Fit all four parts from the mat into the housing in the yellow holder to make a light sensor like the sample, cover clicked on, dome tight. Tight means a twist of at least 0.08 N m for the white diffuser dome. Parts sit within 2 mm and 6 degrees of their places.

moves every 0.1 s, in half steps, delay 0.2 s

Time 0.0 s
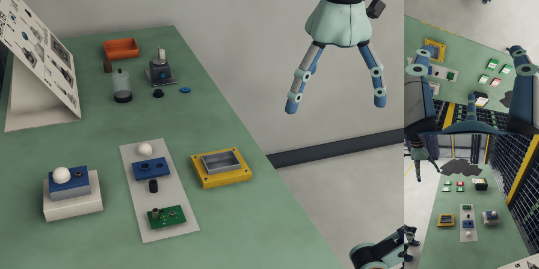C535 R551588406501600500513500401142t500418647i571541647m429541647e630518440

hold
B505500500
B516500500
B532500500
B545500500
B554500500
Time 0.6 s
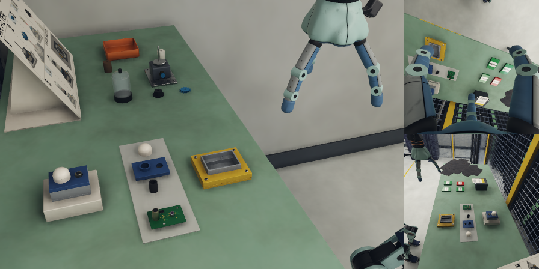C535 R546587405500600500513500401142t500418647i571541647m429541647e624518440

B557500500
B555500499
B548500499
B535500500
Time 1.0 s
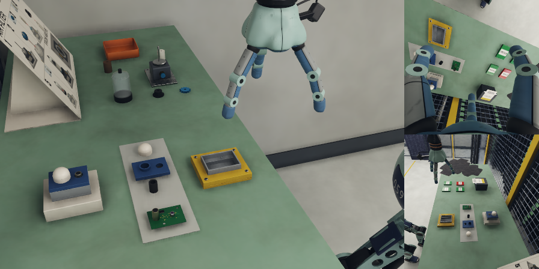C535 R521588402501600500513500401142t500418647i571541647m429541647e600518436

B520500500
hold
hold
hold
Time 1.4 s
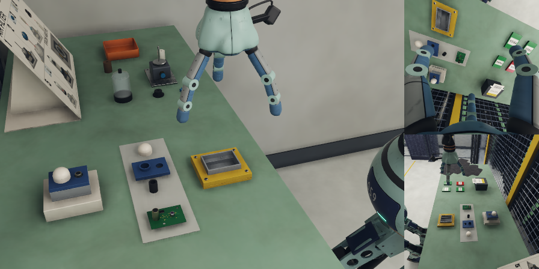C535 R510588401501600501513500401142t500418647i571541647m429541647e589518435

hold
hold
hold
hold
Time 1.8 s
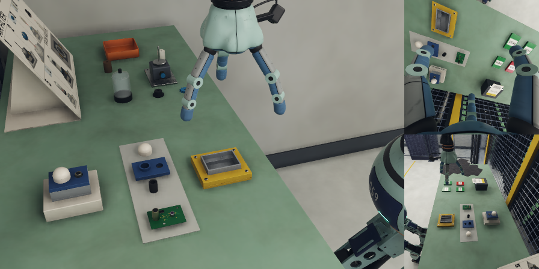C535 R511588401501600500513500401142t500418647i571541647m429541647e590518435

R490514499500498500500t500504500i496498500m504498500
R474532498500494500500t500512500i490494500m510494500
R452556499500482500500i490494500m510494500
R436576498500468500500t500510499i491495499m509495499
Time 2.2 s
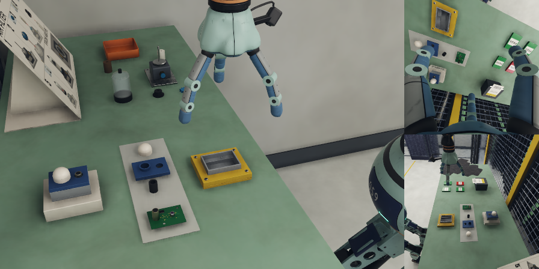C535 R508591401501600501515500401137t500423647i566538647m434538647e587519434

R428590497500458502500t500506500i491495500m509495500
R428592497500452502500t500505500i490495500m510495500
R436590498500454502500t500505500i490494500m510494500
R444582498500460502500t500506500i490494500m510494500
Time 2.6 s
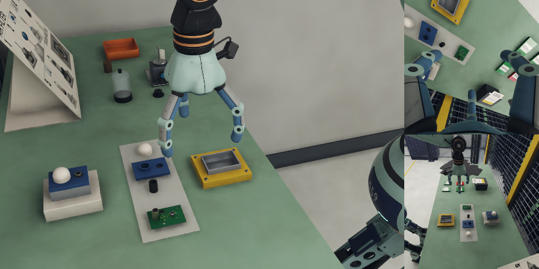C535 R494609400501600501543500410112t500434647i554531647m446531647e573528430

R452578497500462502500t500508500i490494500m510494500
R458574497498464502500t500508500i490494500m510494500
R466570500498472502500t500509500i490494500m510494500
R472564500500480502500t500509500i490494500m510494500
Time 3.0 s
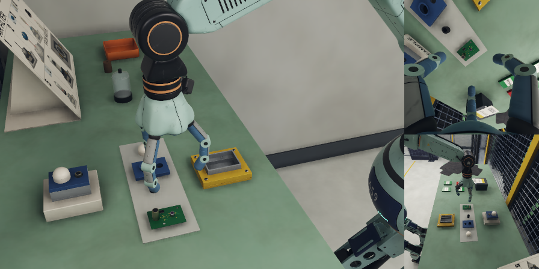C535 R483626400501600500567499426088t500443647i542524647m458524647e561538427

R482556499500488502500t500509500i489494500m511494500
R490550497t500510500i489494500m511494500
R498538500t500512500i489494500m511494500
R500522500500500502500t500512500i489494500m511494500
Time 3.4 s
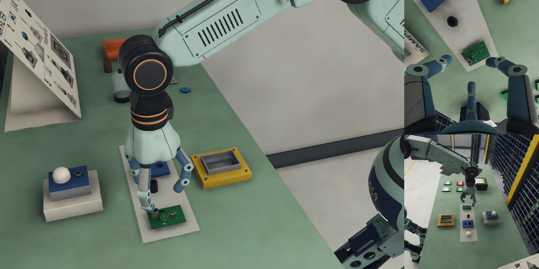C535 R479639399501600500574499433061t500454647i530518647m470518647e555544425

Rt500512500i495497500m505497500
Rt500513500i495497500m505497500
Rt500512500
Rt500503499i494496498m507496498
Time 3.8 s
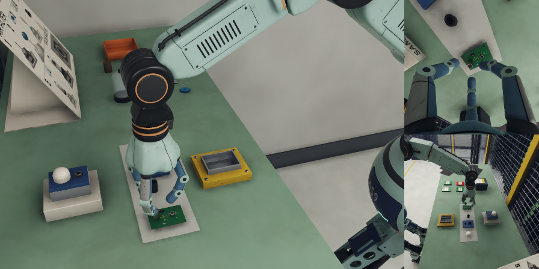C535 R479642399500600500574500433038t500469647i521513647m479513647e555545425

Rt500511495i482490491m518490491
Rt500504499i495497498m505497498
R500502500t500512496i489494494m510494494
R498508500t500498503i509505505m490505505
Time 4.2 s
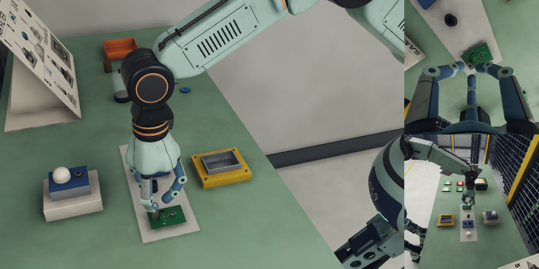C535 R479642399500600500574500433011t500480644i509505642m491505642e555545425

R496516500t500500502i506503504m494503504
R494526500t500496502i504502503m496502503
R496530500t500503499i495497498m505497498
R498524500t500501501i501501501m499501501
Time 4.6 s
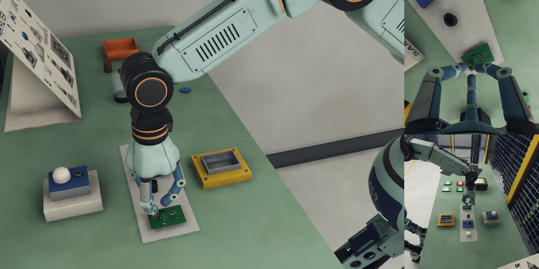C535 R478645399500600500574500433020t500481646i515508646m485508646e553547425

R500514500
R500508502t500499501i505503502m495503502
Rm498501501
R500500500
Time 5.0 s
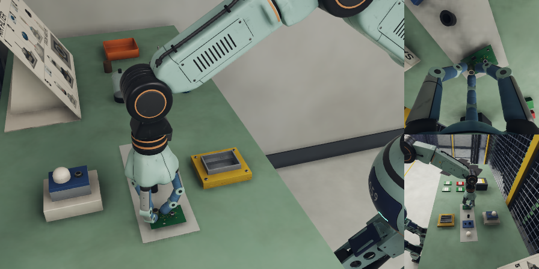C535 R478649399500600500574500433020t500482647i515509647m485509647e552548424

Rt500505500i496497500m504497500
Rm505497500
Rt500505500i495497500m505497500
Rt500505500i495497500m505497500
Rt500501500i495497500m501500500
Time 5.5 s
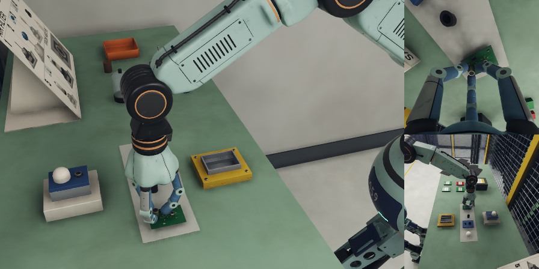C535 R478649399500600500574500433014t500486647i513507647m487507647e552548424

Rt500502499i496498498m504498498
Rt500506497i493496495m509495495
Rt500507496i492496494m510494494
Rm509495495
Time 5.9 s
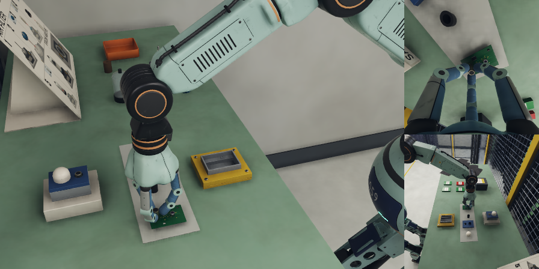C535 R478649399500600500574500433011t500486647i511506647m488507648e552548424

Ri493496496
hold
hold
R500488500
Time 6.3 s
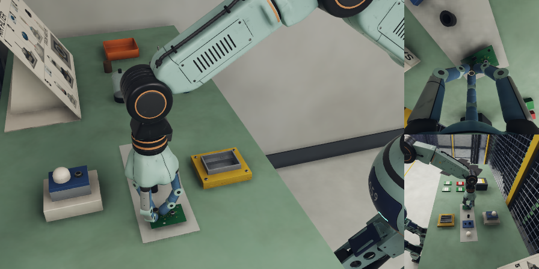C535 R478649399500600500574500433010t500487646i511506646m489506647e552548424

R502476500
R504468502
R507466509500504500500
R515470517500518500500
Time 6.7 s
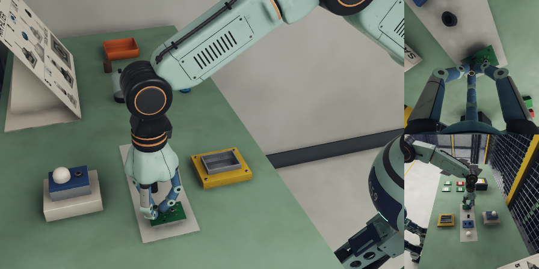C535 R478645399500600500574500433010t500487646i511506646m489506647e554546425

R520474525500534500500
R526484532500556498500
R530490536500574498500
R530494536500584498500i491496496m509494495
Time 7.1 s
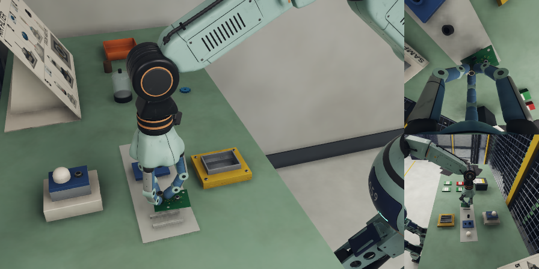C535 R482639404499600500560500420010t500487646i511506646m489506647e558540428

R530496534500586500500t500507497i490495495m510493494
R530500534500588500500t500508496i489495494m512493493
R528500534498586500500
R528500534498588498500
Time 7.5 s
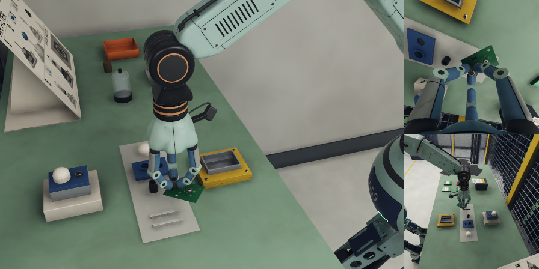C535 R488638411499600500503500400009t500487646i511506646m489506647e563534432

R528500534500588498500
R528500532500586498500
R530500534500588500500
R530498534500586500500
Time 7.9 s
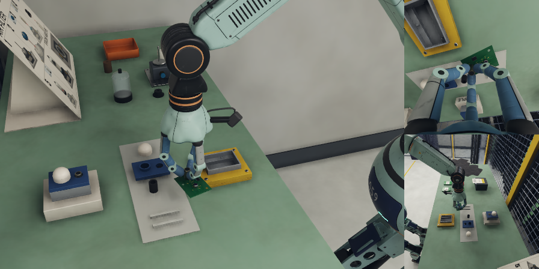C535 R494638419500600500441500420009t500488646i511506646m489506647e568530435

R528500534500586498500
R528500534500586498500
R528500534500586500500
R530500532500586500500
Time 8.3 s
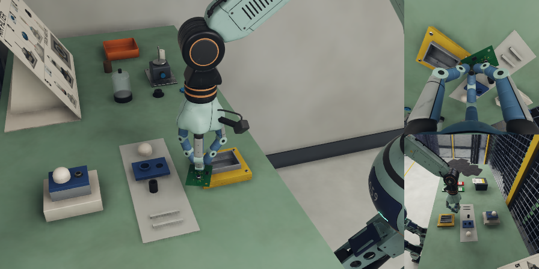C535 R501638426500600500404500472009t500488646i511506646m489506647e572527438

R530500534500588500500
R532502538500584500500
R535504542500580500500
R534508538500554498500
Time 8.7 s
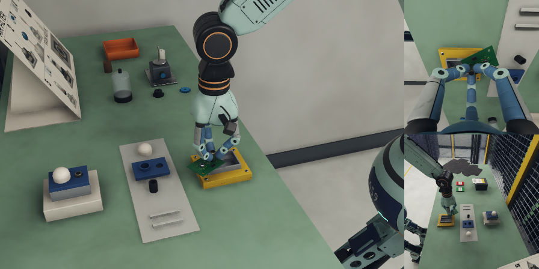C535 R507638433500600500407500536009t500488646i511506646m489506647e577523441

R528514532500528500500
R517516519500510500500
R506512506
R502508500
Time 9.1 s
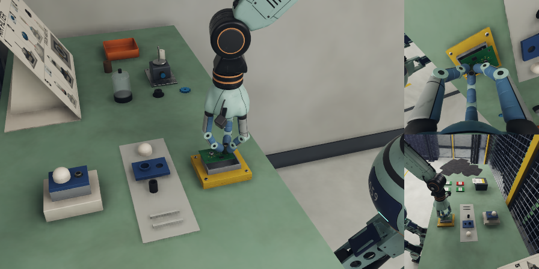C535 R514641441500600500424500566009t500488646i511506646m489506647e580522443

hold
R500500500
hold
hold
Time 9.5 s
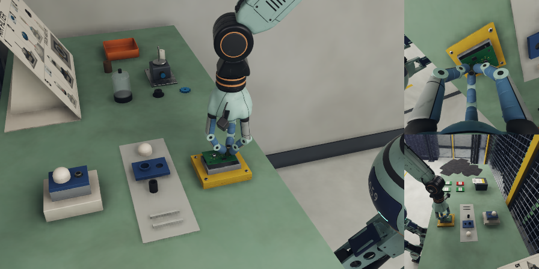C535 R514642441500600500424500566009t500488646i511506646m489506647e579522443

hold
R502502498i490494494
R504504496500498500500
R502506496
R500508498
R500508500t500507497i492496496m510494494
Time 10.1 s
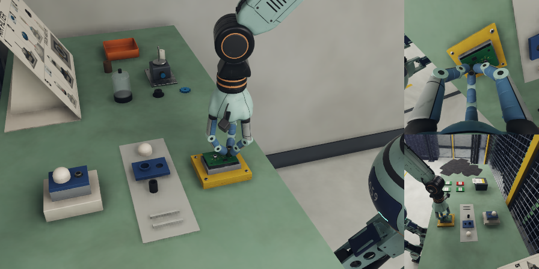C535 R515643441500600500424500565009t500487646i511506646m489506647e579522443

R500508500t500505498i494497497m508495496
R500506500
R500506500
R500508500t500506497m508495495
